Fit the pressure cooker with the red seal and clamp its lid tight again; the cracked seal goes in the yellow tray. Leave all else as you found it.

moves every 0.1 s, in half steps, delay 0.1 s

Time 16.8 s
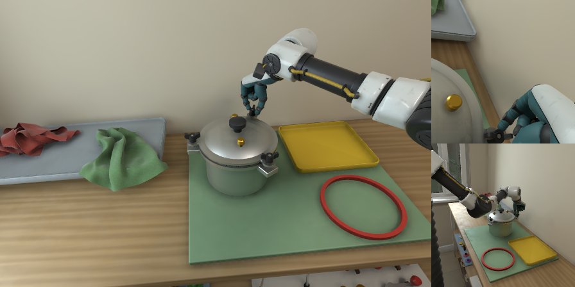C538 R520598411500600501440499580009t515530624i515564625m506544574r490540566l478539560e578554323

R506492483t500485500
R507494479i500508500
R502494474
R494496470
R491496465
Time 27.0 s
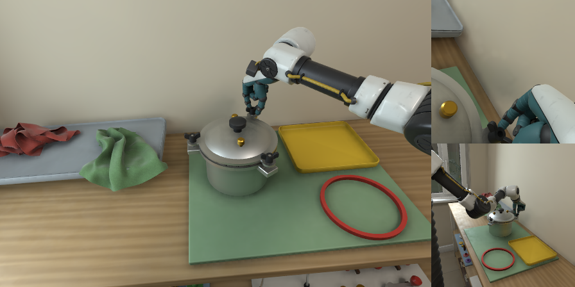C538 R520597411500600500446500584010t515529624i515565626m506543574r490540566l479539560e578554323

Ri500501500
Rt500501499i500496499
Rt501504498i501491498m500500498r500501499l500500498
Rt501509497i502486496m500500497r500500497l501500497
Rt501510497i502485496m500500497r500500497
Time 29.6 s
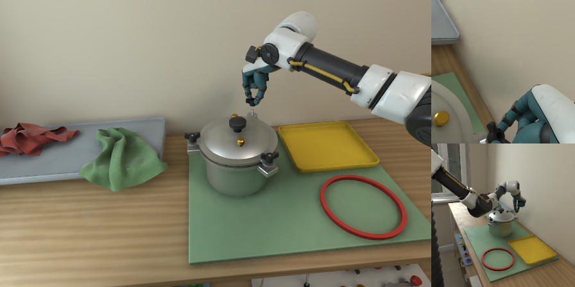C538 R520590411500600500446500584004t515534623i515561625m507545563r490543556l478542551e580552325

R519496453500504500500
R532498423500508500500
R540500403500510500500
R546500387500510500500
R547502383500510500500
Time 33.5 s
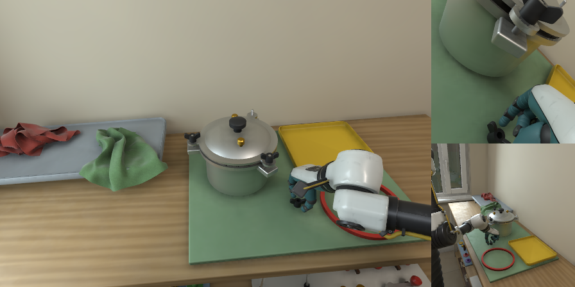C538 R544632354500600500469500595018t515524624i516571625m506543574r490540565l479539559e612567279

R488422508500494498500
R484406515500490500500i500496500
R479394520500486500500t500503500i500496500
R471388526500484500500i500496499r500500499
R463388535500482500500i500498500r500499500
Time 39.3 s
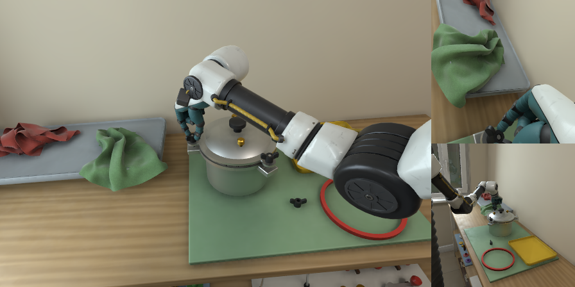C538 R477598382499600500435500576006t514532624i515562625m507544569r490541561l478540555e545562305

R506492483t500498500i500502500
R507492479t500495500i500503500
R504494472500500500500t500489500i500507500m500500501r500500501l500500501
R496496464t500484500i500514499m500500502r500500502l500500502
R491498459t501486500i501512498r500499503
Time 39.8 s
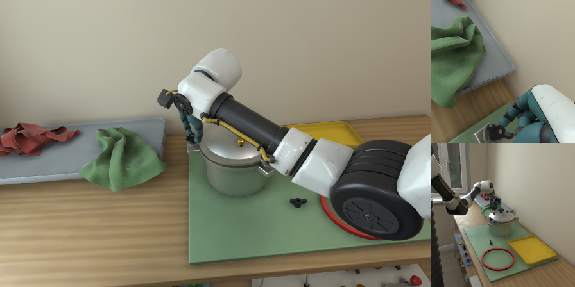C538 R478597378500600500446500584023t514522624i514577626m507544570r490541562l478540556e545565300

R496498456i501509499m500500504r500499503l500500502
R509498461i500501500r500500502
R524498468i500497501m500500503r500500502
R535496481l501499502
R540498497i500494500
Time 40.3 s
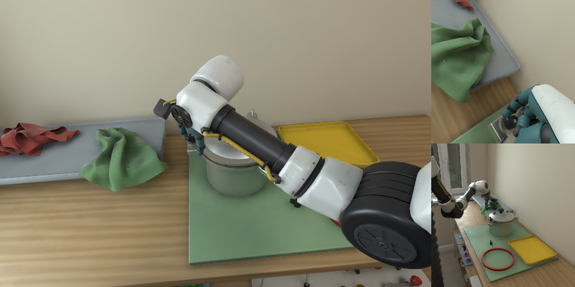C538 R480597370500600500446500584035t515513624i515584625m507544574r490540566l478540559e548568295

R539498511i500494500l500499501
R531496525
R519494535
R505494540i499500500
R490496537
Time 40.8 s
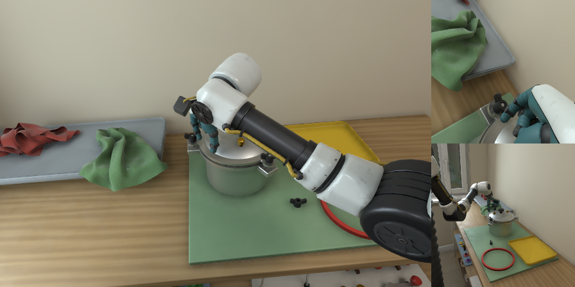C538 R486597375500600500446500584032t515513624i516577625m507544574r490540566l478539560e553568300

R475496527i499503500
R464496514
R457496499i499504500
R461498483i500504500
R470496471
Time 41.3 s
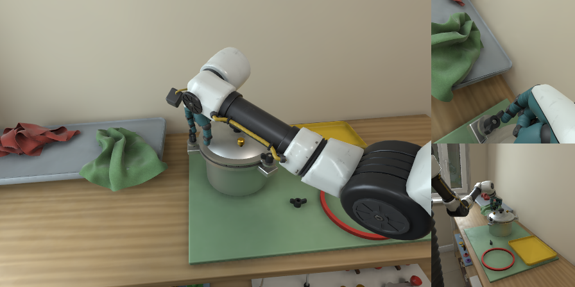C538 R479597380500600500446500584033t515513624i514580625m507544574r490540566l478539560e546564302

R482494463
R497494458
R511496459
R526496467i501498500
R536498477
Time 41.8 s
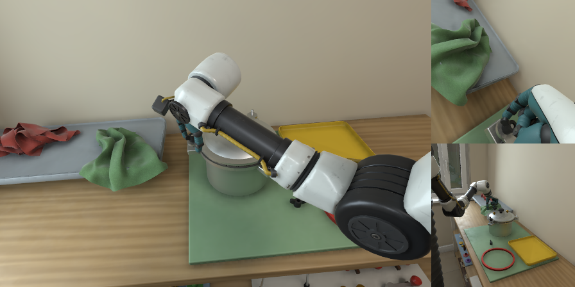C538 R478597372500600500446500584035t515513624i514584625m507544574r490540566l478539560e546567296

R541498491i501496500
R538496506
R532496524i500496500
R521496533
R507498541
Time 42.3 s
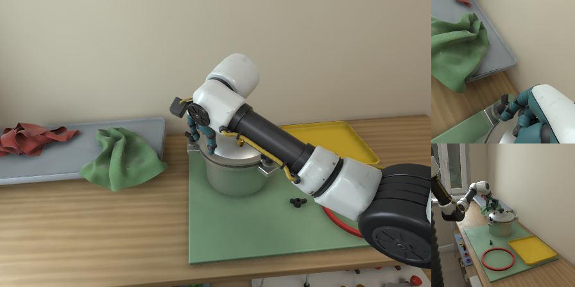C538 R486597373500600500446500584033t515513624i516579625m507544574r490540566l478539560e554568298

R489496539
R475496531
R466494515i499503501
R461494499
R465494484i500503500
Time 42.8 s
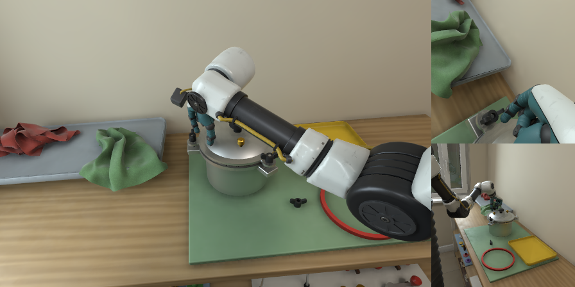C538 R481597380500600500446500584033t515513624i515579626m507544574r490540566l478539560e548565302

R472496471
R482496461i500502500
R498496456
R505496460i501500500
Ri501498500
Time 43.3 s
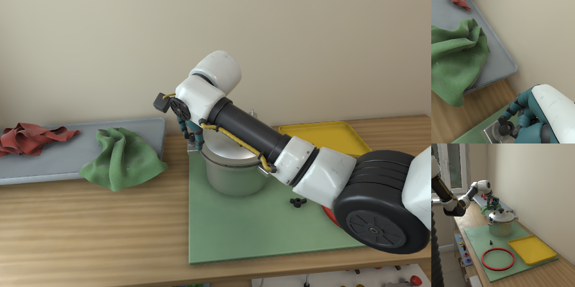C538 R478596374500600500446500584035t515513624i514583626m507544574r490540566l478539560e546567297

R503496488
Ri500496499
hold
Ri500496499
Ri500496500
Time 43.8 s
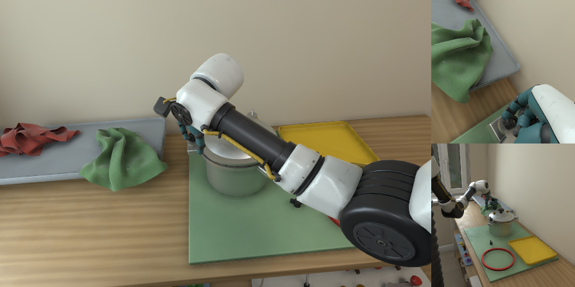C538 R478596372500600500446500584034t515513624i515582625m507544574r490540566l478539560e546567296

hold
hold
hold
hold
R512498490
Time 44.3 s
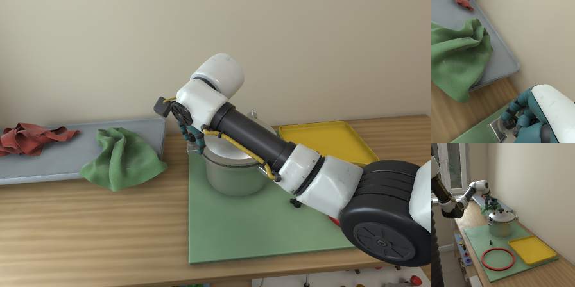C538 R478596372500600500446500584033t515513624i515580625m507544574r490540566l478539560e546567296

R524500485
R534500487
R535496500
R529494517
R521494527i500499500
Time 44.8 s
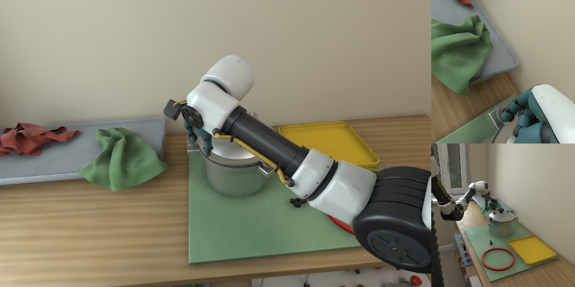C538 R484597371500600500446500584033t515513624i515578625m507544574r490540566l478539560e552569296

R509496535i500501501
R496498536
R481496531i500503500
R468496522
R459494507i499504500
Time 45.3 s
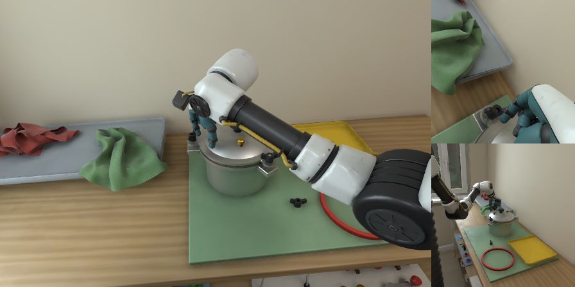C538 R484597379500600500446500584032t515513624i516577626m507544574r490540566l478539560e550566302

R457496492i500504500
R464496478i500504500
R473494465
R491494459
R505492458i500499500
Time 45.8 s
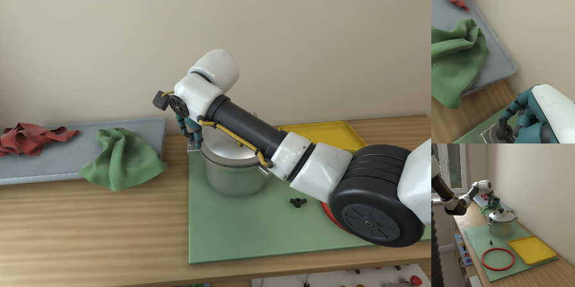C538 R476596376500600500446500584035t515513624i515583625m507544574r490540566l478539560e543565298

R521494464
R531494472i500497500
R538496486i501496500
R539496501i501495500
R535498516
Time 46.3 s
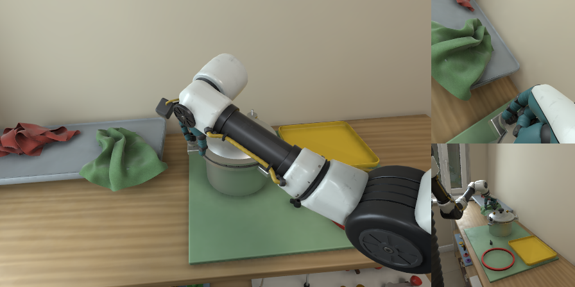C538 R482596370500600500446500584034t515513624i516582625m507544574r490540566l478539560e550569295

R528498529i500496500
R512498536i499498500
R499496539
R482496533
R472496524i499503500
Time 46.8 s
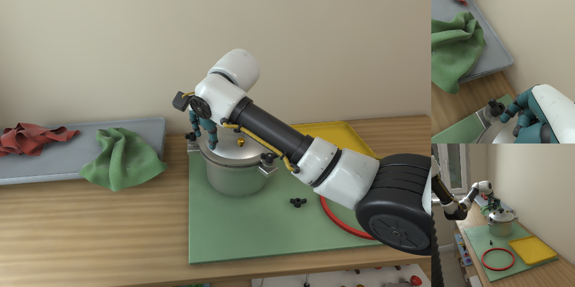C538 R484596378500600500446500584031t515513624i515576625m507544574r490540566l478539560e551566301

R461496508i499504500
R459496493i499505500
R464496478i500504500
R475496474t500505500i501496500
R492502500i501500500
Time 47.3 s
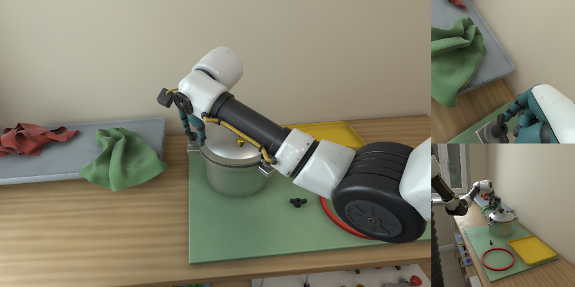C538 R476596377500600500446500584033t515514624i514581625m507544574r490540566l478539560e544564300

R503506531t500505500
R508504539t500504500
Rt500499500i500499500
Rt500503500i500494500m500500499r500500499l501500499
Rt500503500i500495500m499500500r499500500l501500500
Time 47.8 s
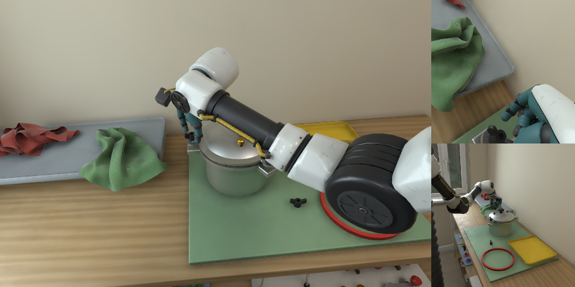C538 R477597382500600500446500584028t515519624i515580625m507544574r490540566l478539560e543562303

Ri500495500
Rt500503500i500495500m500500501r500500501
Rt500503500i500495500
Rt500499500i500498500
Rt500504499i500495499m500500499r500500499l500500499
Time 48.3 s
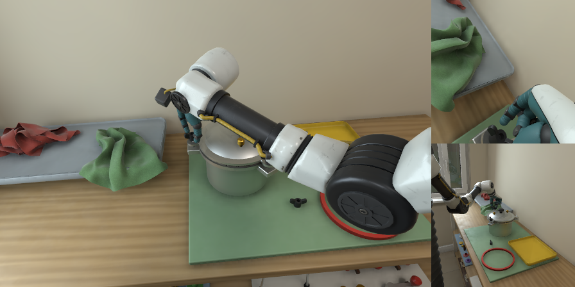C538 R477597382500600500446500584020t515523624i515572625m506543574r490540566l479539560e543562303

R500496498t500499500i500499500m499500500r500501500l500501500
Rt500505499i500495499m500500499r500500499l500500499
Rt500509498i501491498m500500497r500500497l500500498
Rt501514497i502487497r500500497l501500497
Rt500499501i500501501m500500501r500500501l500500501
Rt500500501i500500501m500500501r500500501l500500501
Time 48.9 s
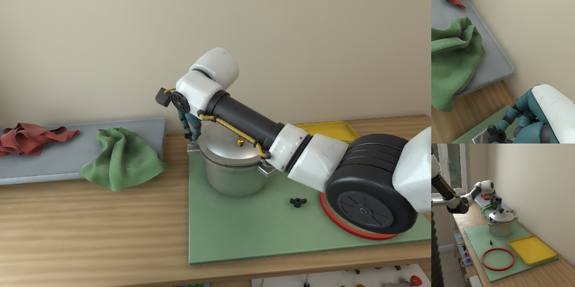C538 R477597382500600500446500584006t516532623i516562624m506543571r490540564l479539557e543562303

Rt500505499i500494499m500500498r500501498l500501498
Rt501511497i501488497r500500497l501500497
Rt501511497i501489497m500500497r500500497l501501497
Rm500500497r500500497l500501498
Rt500508498i501492498m500500497l500500498
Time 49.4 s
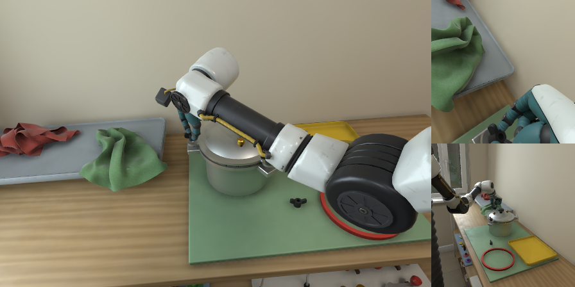C538 R477597382500600500446500584004t516533623i516561624m506543568r490540561l479540555e543562303

Rt500503499i501496499m500500497r500500497l500500498
Rt499502500i500498500m500500497r500501498l500501498
R501488496m500501498
R499482496t500504499i500496499
R499476496m500501500r499501499
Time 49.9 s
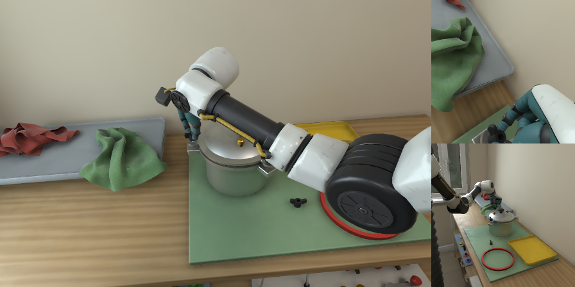C538 R477596382500600500446500584005t515532624i515561625m506544564r490541558l478541552e543562303

R498474498i501495499r499501500
R500466498
R500462498
R500470498
hold
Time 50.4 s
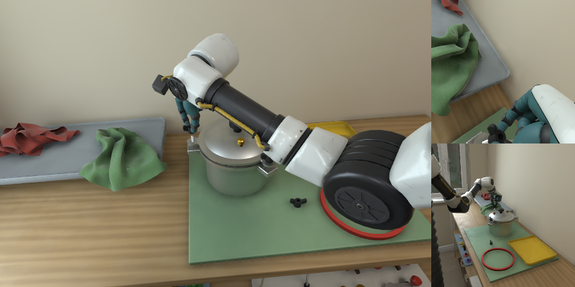C538 R476590382500600500446500584005t515532623i516561625m507544565r490542558l478541552e542561305

hold
hold
R504504474500492500500
R505510450500482500500
R509520424500472500500
R510526412500466500500
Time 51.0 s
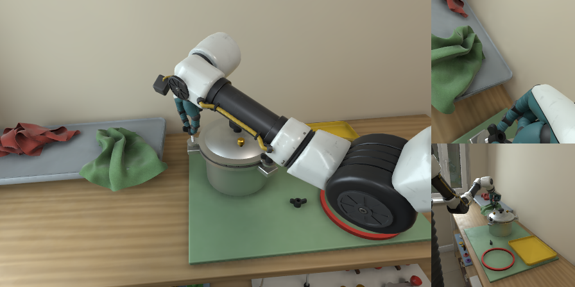C538 R477591377500600500440500580005t515532623i516561625m507544565r490542558l478541552e546565301

R509538404500462500500
R508546403500460500500t501506499i501494498
R506558409500460500500t501507499i501492498m500500499r500501499l500500499
R504568417500458500500t500506499i500494498r500501498
R505580425500458500500t500504499i500496498r500500499
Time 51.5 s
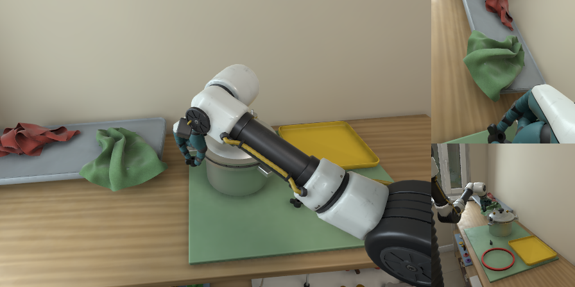C538 R479604354500600501417500555005t515533624i516561625m507544564r490543557l478542552e555573287

R505586431500458500500m500500501l501500500
R506590438498462500500r500500501l501500501
R506584444498464502500i501495499
R506570456500470502500
R506558466500474502500t500505499
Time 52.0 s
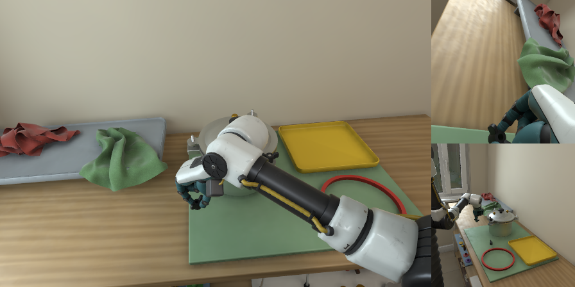C538 R480622341500600500405500530005t515533624i516561625m507544565r490543558l479542552e560576280

R502542480500484500500t500504499
R501532488
R501528494
R501528496
R502518498
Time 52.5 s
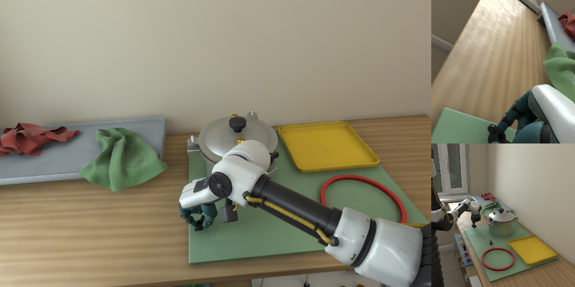C538 R481632338500600500402500521005t515532624i516561625m507544565r490543558l479542552e561576280

hold
Rt500506499
Rt500505499
Rt500501500i500499500
Rt500499500i500501500
Rt500496500i500503500
Rt500495500i500505500
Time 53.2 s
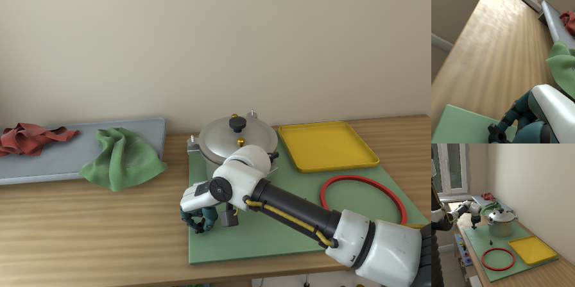C538 R481634338500600500402500521007t515531624i516562625m507544565r490543558l479542552e561576280

Rt500493500i500508500m500499503r500498503l500498502
Ri499506500m500498504r500498504l500499504
Rm500499507r500500504
Rt500498500m500500506r500500504l500500503
Rm500501505r500500502
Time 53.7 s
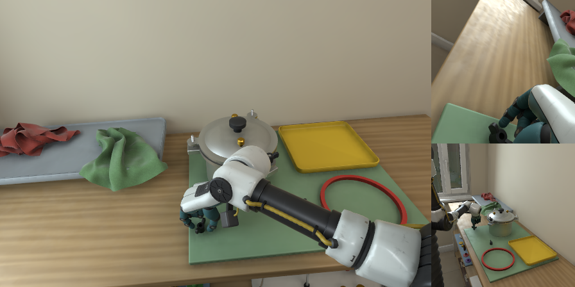C538 R481634338500600500402500521017t515524624i515570625m507543570r490541562l478540556e561576280

Rr500500502l500500502
Rr500500502
Rl500500501
hold
Rr500499501l501499501
hold
R498498500
hold
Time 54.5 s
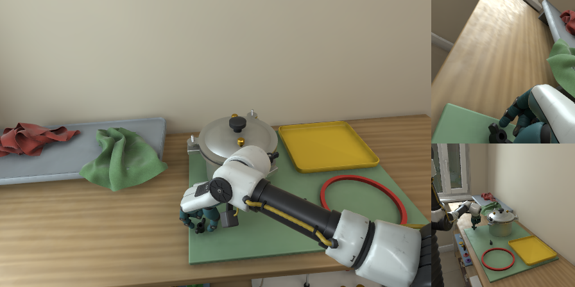C538 R481634338500600500402500521018t515523624i515570625m507543574r490540566l479539559e561576280

hold
hold
R498474498
R500452500t500504500i500497500
R507428504502506500500
R519420506500512500500t500504500
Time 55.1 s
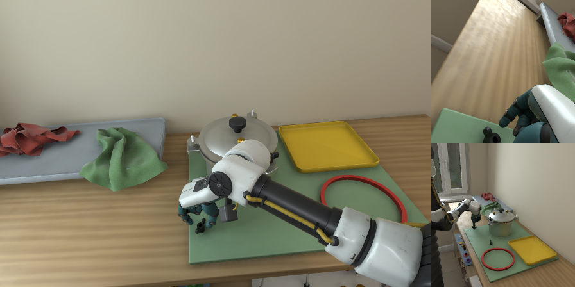C538 R481627339500600500402500522015t515526624i515568625m507543574r490540566l479539559e561576280

R530406511500520500500t500503500i500497500
R542398516500524500500
R557398521500528500500t500499500i500501500
R568404526500528500500t500505499i500496499m500500499r500500499l500500499
R578414534498528498500t500501500i500499500m499500500l500499500
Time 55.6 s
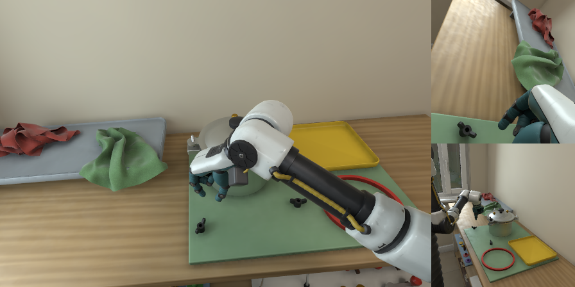C538 R494603344499600501409499542009t515530624i515565624m507544574r490540566l479539559e572576282

R583426541498528498500t501506499i501494499m500500499r500500498l500500499
R587436548498528498500t501510498i502490498m500500497r500500497l500500497
R593444552500528500500t500500501i500501500m500500501r500500501l500500501
R591454549500524500500t500503500i500498500m499500500r500501500l500500501
R589466543500522500500t499493502i498506502m500500502r500500502
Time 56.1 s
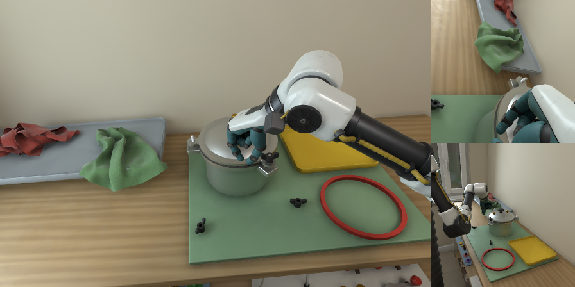C538 R513591354500600500420500560003t516534624i516561624m506543573r490540565l479539559e599565301

R569474532500518500500m500500501l500500501
R548482523500514500500
R522488511500508500500
hold
hold
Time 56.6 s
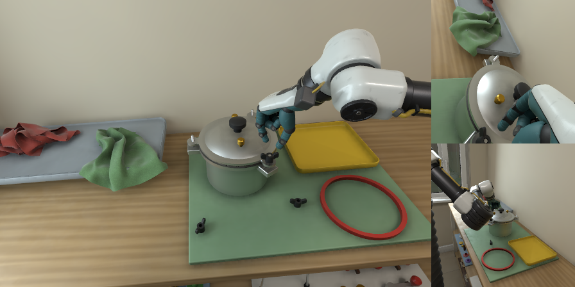C538 R524587359500600500426500567009t515530625i515564625m506543574r490540566l479539560e617546314

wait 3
R498498500
hold
hold
R496514499
R496530501
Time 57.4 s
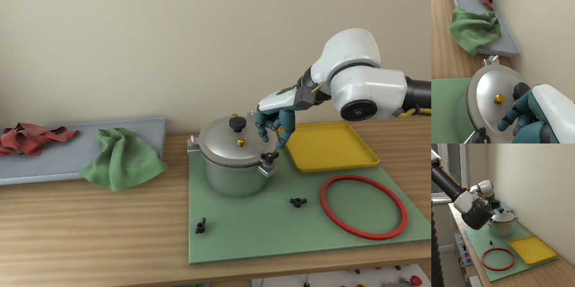C538 R524588359500600500426500567009t515530625i515564625m506543574r490540566l479539560e616547313

R494540501
R494538501
R494534501
R496532499500492500500
R497520497500460500500
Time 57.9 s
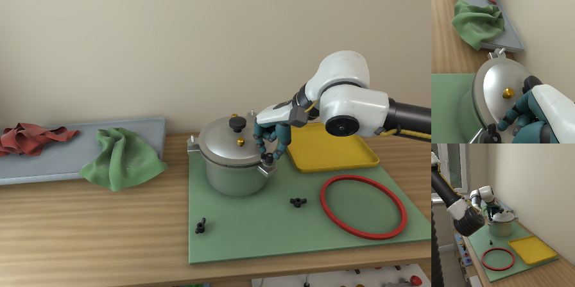C538 R523597360500600500425500566009t515530625i515564625m506543574r490540566l479539560e612556306

R498508498500424500500
R500498500500408500500
R500498500500406500500
R498498498500410500500t498500499
R497496495500410500500t494500499
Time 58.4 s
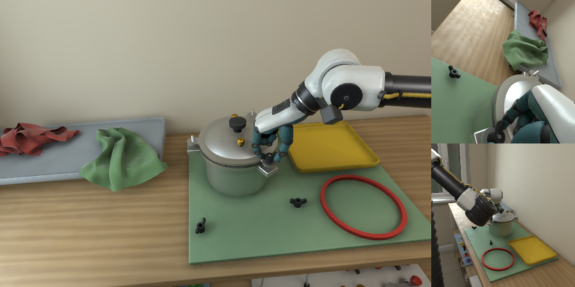C538 R523599360500600501400500507010t522530625i515567626m506544574r490540566l479539560e615542320

R497496493498430502500i501496499
R497496493498460502500t491500499
Rt492501499
hold
Rt500503499i500497499
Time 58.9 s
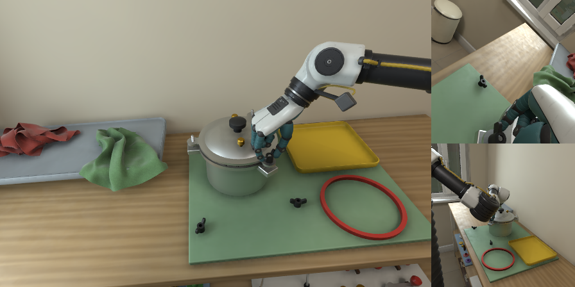C538 R523598359500600500403500476009t513529624i516563625m506543574r490540566l479539560e611542322

Rt502505499i500496499m500500497r500500498l500501498
Rt502504500r500500497l501500497
R498496500500490500500m500500497l501500497
R498496500500474500500m500500497r500500497l500500498
R498498500502460500500m500500497r500501498l500501498
